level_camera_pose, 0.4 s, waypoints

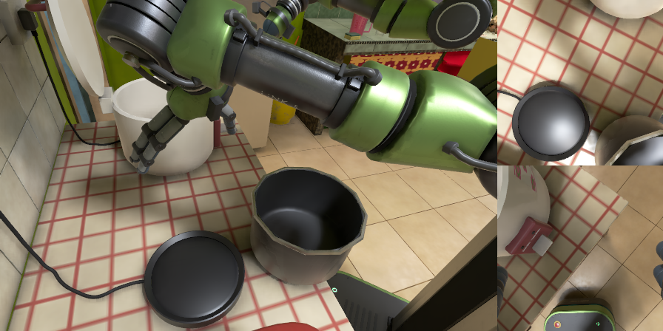R 42 279 786, -39 92 7, 46 13 88, 126, tips 0 -75 146, 12 74 147, -12 74 147. L -76 281 379, -21 95 23, 77 2 64, 126, tips 0 87 138, 12 -87 139, -12 -87 139. Camera 507, 5 64 77, 100 -8 0
R510570446461592507546513588126t500500500i500500500m500500500 L481570345479595523577502564126t500500500i500500500m500500500

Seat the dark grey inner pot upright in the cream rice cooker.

R511570446460592507546513588126 L509570341457584532564504577126t500487507i500512507m500512507
